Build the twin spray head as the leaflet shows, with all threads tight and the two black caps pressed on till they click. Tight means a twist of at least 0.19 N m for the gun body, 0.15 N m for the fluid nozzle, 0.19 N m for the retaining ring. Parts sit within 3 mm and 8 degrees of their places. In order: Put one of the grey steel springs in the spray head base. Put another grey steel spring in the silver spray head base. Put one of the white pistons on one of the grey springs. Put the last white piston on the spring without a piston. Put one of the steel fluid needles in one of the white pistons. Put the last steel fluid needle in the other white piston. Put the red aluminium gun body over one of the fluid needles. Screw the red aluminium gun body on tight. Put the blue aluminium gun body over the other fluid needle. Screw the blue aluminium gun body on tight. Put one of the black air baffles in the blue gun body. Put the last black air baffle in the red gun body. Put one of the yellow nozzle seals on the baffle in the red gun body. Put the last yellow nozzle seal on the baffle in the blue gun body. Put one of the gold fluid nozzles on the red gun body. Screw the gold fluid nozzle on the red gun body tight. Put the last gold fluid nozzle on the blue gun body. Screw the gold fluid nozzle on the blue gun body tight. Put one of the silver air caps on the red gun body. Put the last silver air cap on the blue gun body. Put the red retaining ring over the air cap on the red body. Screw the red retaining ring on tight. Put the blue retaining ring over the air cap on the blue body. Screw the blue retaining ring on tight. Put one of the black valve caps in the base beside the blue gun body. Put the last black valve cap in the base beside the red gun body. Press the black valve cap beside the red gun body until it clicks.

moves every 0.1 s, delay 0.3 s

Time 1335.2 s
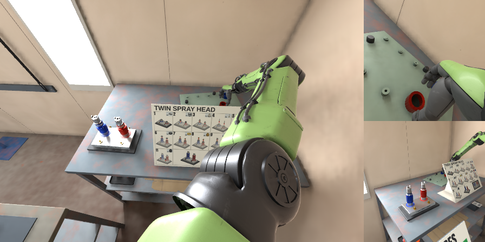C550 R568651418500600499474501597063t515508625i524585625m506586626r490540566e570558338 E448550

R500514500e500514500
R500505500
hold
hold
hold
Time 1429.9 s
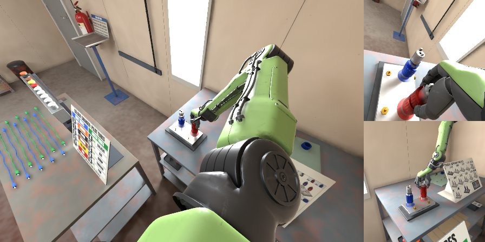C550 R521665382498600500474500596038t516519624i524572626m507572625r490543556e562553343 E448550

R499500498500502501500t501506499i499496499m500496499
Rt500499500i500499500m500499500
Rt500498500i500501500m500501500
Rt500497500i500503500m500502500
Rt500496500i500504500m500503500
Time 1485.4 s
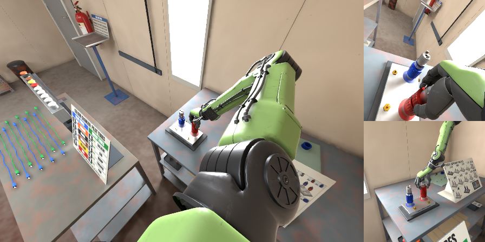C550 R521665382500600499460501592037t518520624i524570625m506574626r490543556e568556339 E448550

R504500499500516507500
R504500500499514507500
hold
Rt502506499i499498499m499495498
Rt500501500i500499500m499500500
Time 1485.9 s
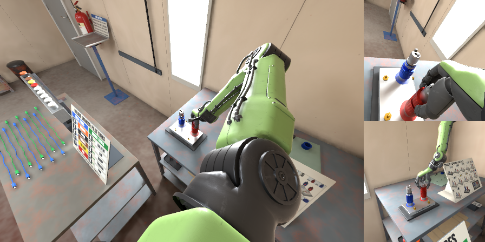C550 R521665382492600500487499599037t515519624i524570625m507574626r490543556e561553343 E448550

Rt500499500i500501500m500501500
R502500499t500498500i500502500m500503500
Rt500497500i500503500m501504500
R500500499t500493500i500509500m500507500r500499502
Rt500492500i499513500m500508500r500498506
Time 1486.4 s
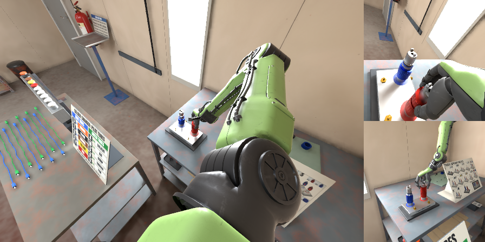C550 R521665382490599500490499600041t515518624i525572625m507576626r490543556e561553343 E448550

Ri499510500m499506499r500497507
Ri499504500r500498506
Rr500499504
R499500500500497498500i500499500r500500503
R498500500501491494500
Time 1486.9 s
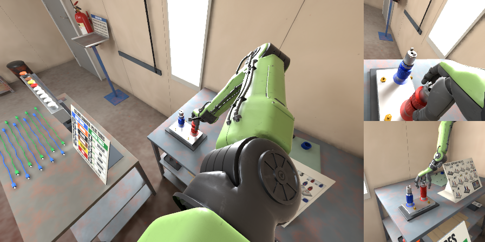C550 R521665382490599500491499600061t515510624i524586625m507585626r490540562e560553344 E448550

R498500500501486492500
R500500500500484494500m500499500
R501500500499484497500
R501499500500484499500
R500500499500484499500
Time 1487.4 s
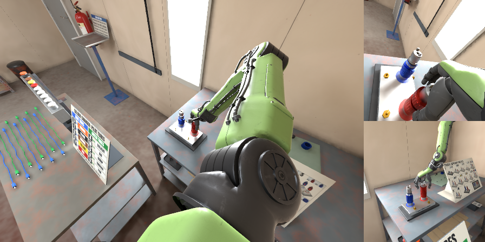C550 R521665382498600500477500597061t515509624i524585625m506585625r490540566e559552344 E448550

R499501499501484499500
R498501500501484499500
R499501500500484499500
R500501500499484500500
R501500500498484502500
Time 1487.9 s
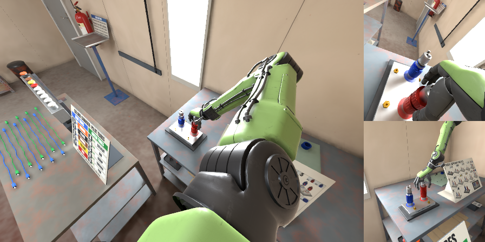C550 R521666382501600500450501587061t515509624i524585625m506585625r490540566e569557339 E448550

R501499500498484502500
R500498500500484501500
R500498499501485500500
R500498499503485499500
R499498499504484498500
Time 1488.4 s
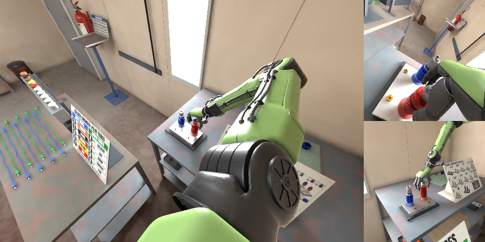C550 R521666382500600498427502568061t515509624i524585625m506585625r490540566e572559337 E448550

R499499499505484498500
R499499499506484498500
R500499498506484498500
R500499499505488498500
R500499499502494499500
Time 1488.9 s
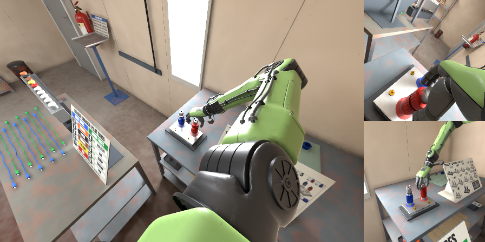C550 R521665381502600505411500545061t515509624i524585625m506585625r490540566e573560336 E448550

hold
hold
hold
Rt500505500i500495500m500495500
hold
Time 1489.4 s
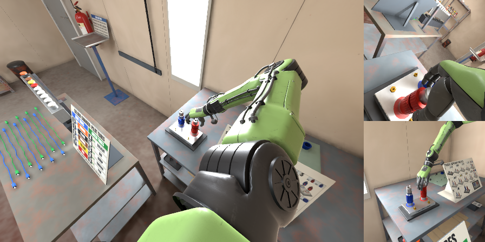C550 R521665381503599510405500532061t515509624i524585625m506585625r490540566e573560336 E448550

Rt500505500i500495500m500495500
Rt500504500i500495500m500495500
Rt500504500i500495500m500495500
Rt500504500i500495500m500495500
Rt500504500i500495500m500495500
Rt500499500i500495500m500495500
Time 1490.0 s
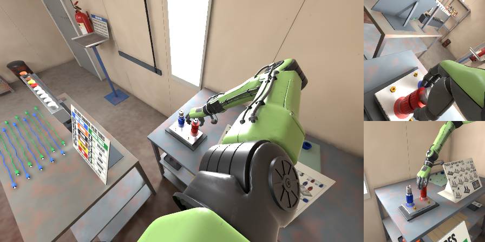C550 R521665381503599510405500532049t515514624i524579625m506578625r490540566e573560336 E448550

R500500500t500499500i500495500m500499500
Rt500501500i500499500
Rt501509499i499497499m500496499
Rt501516498i499494499m500493498r500500497
Ri499493499m500493498
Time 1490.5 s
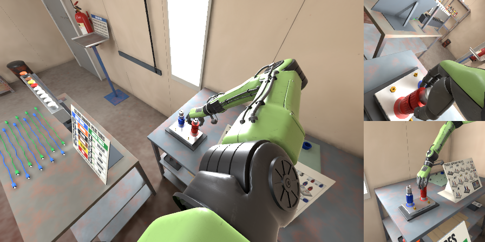C550 R521665381503599510405500532041t515516625i524571626m506573626r490540566e573560336 E448550

Rt501515497i499492498m500491497r500500497
R500500500499503500500i499491498r500500497
R500500500497508501500i499492498
R500500501496512502500m499492498r500500497
R500501501495513502500t503517497i499492498m499491498r500501497
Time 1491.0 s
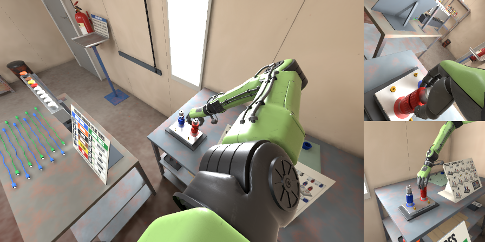C550 R521665381503599510405500532038t515519625i524571625m507572625r490540563e573560336 E448550

R501501501495514502500t505519496i499491498m499490497
R501501502496514501500t506521496i498490498m499488497r500501498
R501502502496514501500i498491498r500501498
R501502502497514501500t507521496
R502502502498512501500t508521496r500501499
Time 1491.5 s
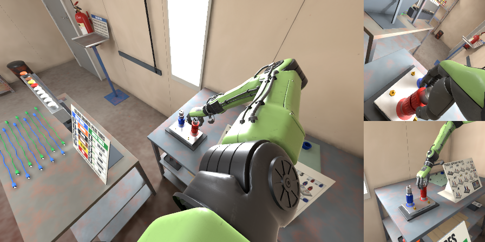C550 R520665381502600503413500549037t512519624i524570625m506573625r490541558e573560337 E448550

hold
hold
Rt510521496r500501500
hold
hold
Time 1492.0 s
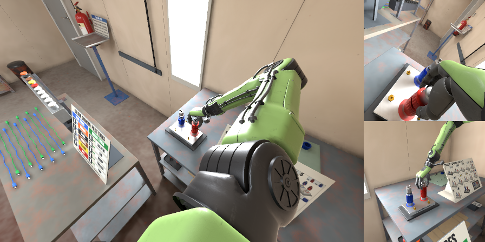C550 R520665382500600498423501564036t511519624i524569625m506572625r490542556e573560337 E448550

Rt504511498i499496499m500494498
Rt499500500i500500501m500500501r500499500
Rt499499500i500502500m500502500
Rt499498500i500503500m500503500
Rt499497499i500503499m500503499
Rt500493500i500509500m500507500r500499502
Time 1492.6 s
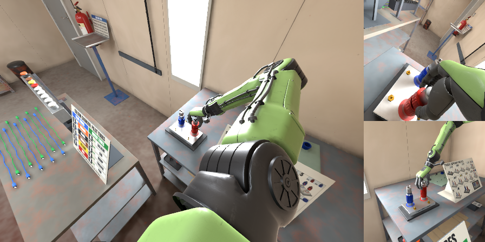C550 R520665382500600498424501565038t512518624i525569625m506573625r490543556e573560337 E448550

Rt502492500i499515500m500509500r500499505
Ri499510500r500498506
Rt502498500m500504500r500499506
R499500500t502500500r500499505
hold
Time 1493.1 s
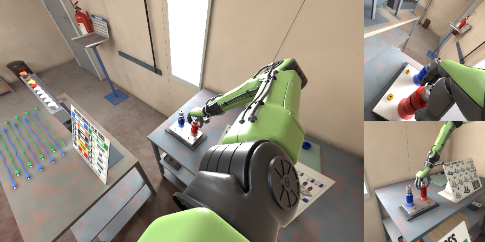C550 R521666382500600498424501565055t512511624i525581625m506581625r490541558e572560336 E448550

hold
R500499500
R500495500e500495500
R500487500e500487500
R500478499e499479501
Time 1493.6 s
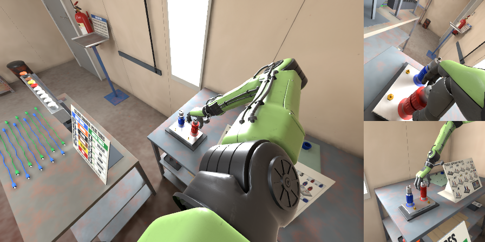C550 R521666382500600498424501565061t515509624i524585625m506585625r490540565e572560336 E448550

R500473499e498475501
R501472498e498475501
R501474499e499476501
R501479499e502479499
R501487499e502487499
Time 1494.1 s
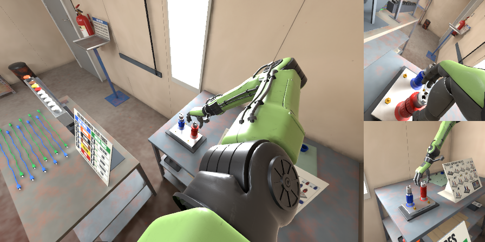C550 R520665382500600498424501565061t515509624i524585625m506585625r490540566e572560337 E448550

hold
hold
hold
hold
R502499504500501500500t500499500i500501500m500501500
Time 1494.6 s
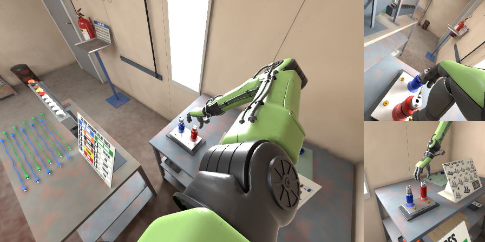C550 R521666382500600498424501565061t515509624i524585625m506585625r490540566e572560336 E448550

R505498508500502500500
R508496514500504499500
R511495518500505499500
R513493523500506499500
R514491525500507499500
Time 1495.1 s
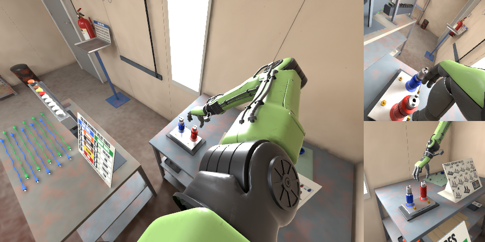C550 R522665384500600498426501567062t515508624i524586625m506585625r490540566e572559337 E448550

R514489526500507499500
R514488527500507499500
R514487527500507499500
R513486527501507499500
R512485526501507499500
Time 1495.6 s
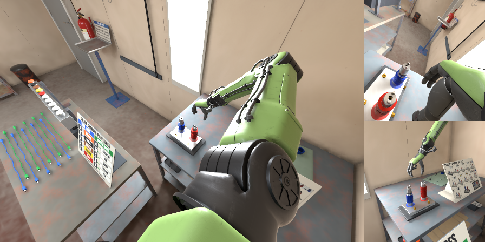C550 R529661396501600498434503575062t515508624i524586625m506586625r490540566e569556339 E448550

R511483526501507500500
R511482526502507500500
R510481525502507500500
R509481524502506500500
R508480523502506500500
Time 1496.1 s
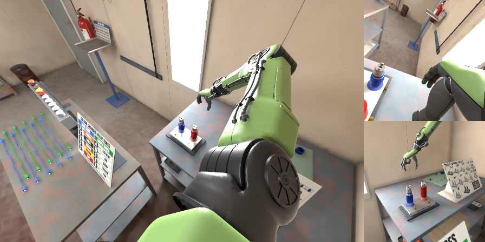C550 R536653410502600498444502583062t515508624i524586625m506586625r490540566e564553342 E448550

R506479523502507500500
R504478523502507501500
R503478522502506501500
R504478521502506501500
R503476521502506501500
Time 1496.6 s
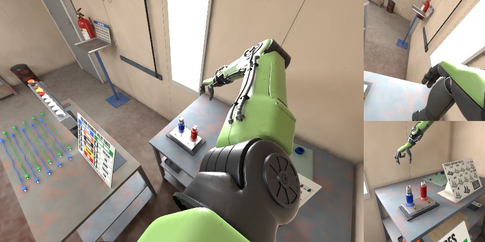C550 R540643423501600501454499589062t515508624i524586625m506586625r490540566e559551344 E448550

R502475521502506501500
R500474520503506502500
R500475519503506502500
R499476517503505502500
R499479514502504501500
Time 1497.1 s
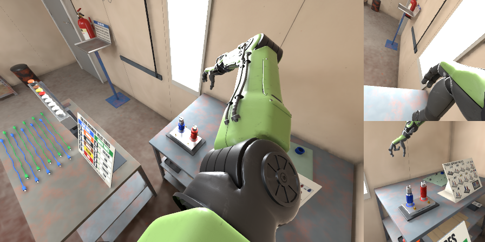C550 R541630434499600505464495593062t515508624i524586625m506586625r490540566e554548346 E448550

R499484510501503501500
R499489507501502501500
R500494503
R500497501
R500499500
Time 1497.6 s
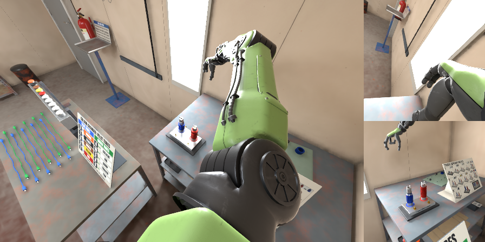C550 R541620442497600508471491595062t515508624i524586625m506586625r490540566e550546347 E448550

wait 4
R499500500
hold
hold
R500500500
hold
B497500500
B487500499
B473500497
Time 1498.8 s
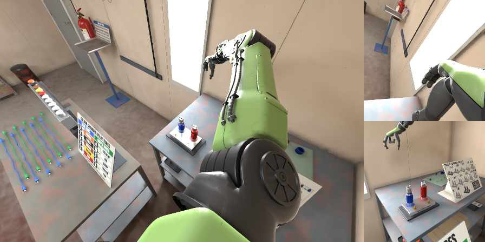C550 R540619442496600509472490595062t515508624i524586625m506586625r490540566e549546347 E448550

B459500495
B449500494
B441500493
B436500492
R499500500500500500500 B436501492
